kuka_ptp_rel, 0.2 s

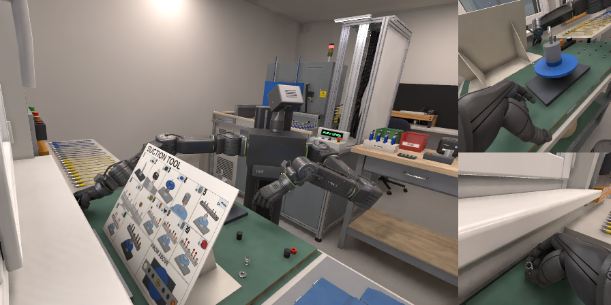R joints 90 76 -98 69 41 -62 132, 544 -695 828, 61 -20 -77, -31 -95 0, 10, tips 13 28 104, 21 49 106, 6 52 105, -8 34 53, -18 33 47. L joints 72 25 -65 110 85 -69 28, 409 -74 867, -34 -19 -92, -50 87 0, 38, tips 13 -5 105, 13 -73 105, 5 -37 62, -9 -34 55, -18 -32 50. Torso joints 540. Base. Camera 1202 -182 1273, -96 -3 -27, -5 100 8

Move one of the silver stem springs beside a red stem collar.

R: PTP_REL {A1 0.21, A2 0.01, A3 0.13, A4 -0.08, A5 0.09, A6 -0.15, A7 -0.35}
R: GRIP(0.0)
L: GRIP(37.8)
